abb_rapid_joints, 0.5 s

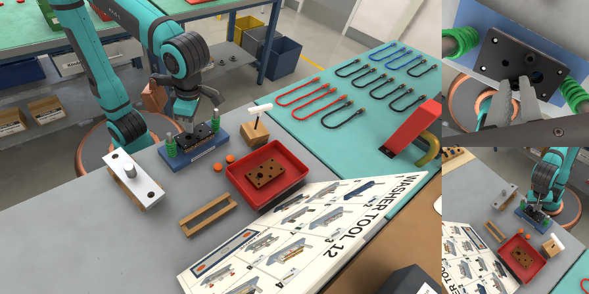R joints -19 -17 119 0 78 151, 452 136 77, 0 0 -100, 74 -67 0, 12. Camera 892 -63 575, -51 37 -77, 52 85 6
MoveAbsJ [-19.1,-17.4,119.3,0.2,77.7,151.4], vmax, fine, tool0;
g_MoveTo 12.0;

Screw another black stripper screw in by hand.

MoveAbsJ [-19.1,-17.3,119.3,0.2,77.9,150.7], vmax, fine, tool0;
g_MoveTo 21.0;
